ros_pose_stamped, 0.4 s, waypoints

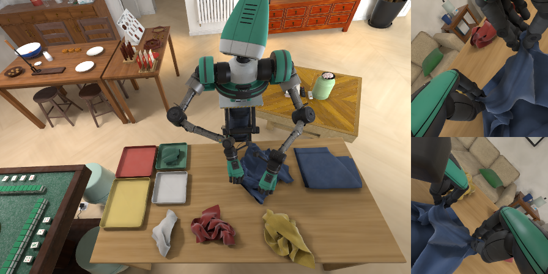R 554 -61 112, 14 3 -99, 96 23 14, 0, tips 17 39 123, 21 54 127, 3 48 126, -13 47 122, -27 49 109. L 591 60 65, 1 -1 -100, -87 49 -2, 0, tips 14 -45 124, 23 -56 127, 6 -45 123, -13 -47 121, -28 -49 109. Base. Camera 1022 -144 1108, -61 -8 -79, -1 100 -9
right_pose: {position: {x: 0.5537, y: -0.0606, z: 0.1115}, orientation: {x: 0.616, y: 0.784, z: 0.055, w: 0.044}}
right_gripper: {position: 0.0000}
right_thumb: {thumb_x: 0.0170, thumb_y: 0.0391, thumb_z: 0.1234}
right_index: {index_x: 0.0214, index_y: 0.0544, index_z: 0.1268}
right_middle: {middle_x: 0.0031, middle_y: 0.0478, middle_z: 0.1259}
right_ring: {ring_x: -0.0125, ring_y: 0.0470, ring_z: 0.1221}
right_little: {little_x: -0.0275, little_y: 0.0491, little_z: 0.1094}
left_pose: {position: {x: 0.5906, y: 0.0601, z: 0.0652}, orientation: {x: -0.505, y: 0.863, z: -0.009, w: 0.003}}
left_gripper: {position: 0.0000}
left_thumb: {thumb_x: 0.0140, thumb_y: -0.0447, thumb_z: 0.1236}
left_index: {index_x: 0.0228, index_y: -0.0560, index_z: 0.1271}
left_middle: {middle_x: 0.0065, middle_y: -0.0448, middle_z: 0.1227}
left_ring: {ring_x: -0.0128, ring_y: -0.0472, ring_z: 0.1211}
left_little: {little_x: -0.0279, little_y: -0.0491, little_z: 0.1091}
base: {forward: 0.0000, left: 0.0000, turn_left: 0.000}

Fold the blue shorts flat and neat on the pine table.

right_pose: {position: {x: 0.5544, y: -0.0602, z: 0.1120}, orientation: {x: 0.616, y: 0.785, z: 0.055, w: 0.044}}
right_gripper: {position: 0.0001}
right_thumb: {thumb_x: 0.0208, thumb_y: 0.0761, thumb_z: 0.1020}
right_index: {index_x: 0.0185, index_y: 0.0270, index_z: 0.1137}
right_middle: {middle_x: 0.0057, middle_y: 0.0358, middle_z: 0.1187}
left_pose: {position: {x: 0.5986, y: 0.0542, z: 0.0512}, orientation: {x: -0.504, y: 0.864, z: -0.008, w: 0.005}}
left_thumb: {thumb_x: 0.0204, thumb_y: -0.0823, thumb_z: 0.1006}
left_index: {index_x: 0.0186, index_y: -0.0276, index_z: 0.1132}
left_middle: {middle_x: 0.0049, middle_y: -0.0386, middle_z: 0.1182}
left_ring: {ring_x: -0.0128, ring_y: -0.0480, ring_z: 0.1212}
left_little: {little_x: -0.0276, little_y: -0.0493, little_z: 0.1090}
base: {forward: 0.0002, left: 0.0001, turn_left: 0.000}
